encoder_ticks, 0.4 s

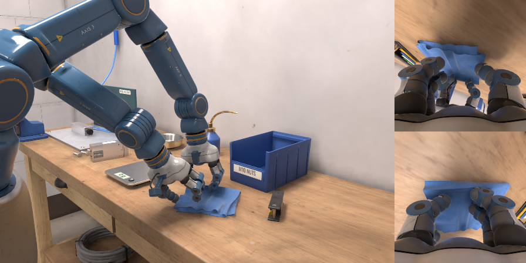R joints 19 46 -33 94 -1 26 65, 385 -525 37, -4 -16 -99, -23 -96 17, 29, tips 0 -26 116, 15 25 118, -15 26 118. L joints -55 94 25 59 99 -33 -166, 285 -476 47, 30 -46 -83, 32 87 -37, 46, tips 0 35 116, 15 -33 117, -15 -34 117. Torso joints 282. Camera -481 -541 385, 97 4 -23, 4 -100 0
2264,2574,1671,3123,2035,2347,2788,29,0,-26,116,15,25,118,-15,26,118,1421,3116,2336,2722,3173,1671,161,46,0,35,116,15,-33,117,-15,-34,117,282

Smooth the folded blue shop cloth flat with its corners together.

2269,2586,1675,3118,2038,2340,2788,29,0,-27,116,15,24,118,-15,26,118,1421,3123,2335,2716,3171,1673,163,46,0,35,116,15,-33,117,-15,-33,118,282
